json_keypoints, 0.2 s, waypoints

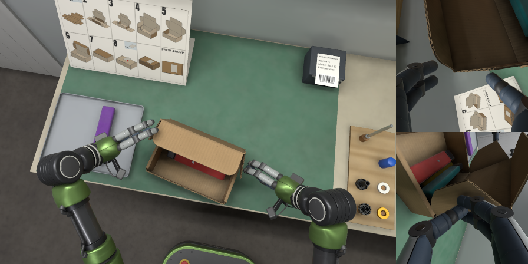R 531 1 938, 40 81 -43, 19 38 90, 0, tips 0 0 143, 12 2 146, -12 4 145. L 574 290 987, 64 -76 -16, 8 27 -96, 66, tips 0 42 145, 12 -41 147, -12 -41 147. Base. Camera 391 128 1760, 25 4 -97, 19 -98 1
{"right": {"points": [483.1, -96.3, 989.0, 529.1, -2.6, 928.8, 533.0, 5.0, 946.9], "thumb": [0.0, -0.4, 143.1], "index": [11.5, 1.8, 145.6], "middle": [-11.5, 3.7, 145.3]}, "left": {"points": [497.9, 380.5, 1005.2, 577.8, 301.3, 945.3, 570.6, 278.3, 1027.7], "thumb": [0.0, 42.0, 145.3], "index": [11.5, -40.9, 146.8], "middle": [-11.5, -40.9, 146.7]}, "base": [0.0, 0.0, 0.000]}

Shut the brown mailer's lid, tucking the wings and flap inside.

{"right": {"points": [485.4, -80.4, 988.2, 531.2, 13.4, 928.2, 535.0, 21.0, 946.3], "thumb": [0.0, 7.8, 139.1], "index": [11.5, -6.3, 141.5], "middle": [-11.5, -3.3, 142.2]}, "left": {"points": [495.7, 364.1, 1004.0, 575.9, 284.9, 944.7, 568.7, 262.2, 1026.7], "thumb": [0.0, 42.3, 145.3], "index": [11.5, -41.3, 146.8], "middle": [-11.5, -41.2, 146.7]}, "base": [0.2, 0.0, 0.000]}
